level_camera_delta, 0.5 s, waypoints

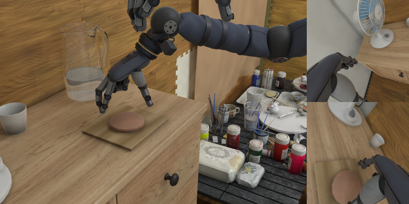R -72 405 783, 0 100 0, -98 0 -21, 96, tips 15 -12 123, 24 106 124, 6 106 125, -10 40 66, -22 40 59. L 37 107 455, 0 100 0, 98 0 21, 96, tips 15 12 123, 21 -106 124, 4 -106 125, -13 -107 122, -28 -104 102. Camera 468, -1 45 89, 100 1 0

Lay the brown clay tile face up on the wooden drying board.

R549438505500500500499t500500500i500500500m500500500r500501499l500500500 L500500500
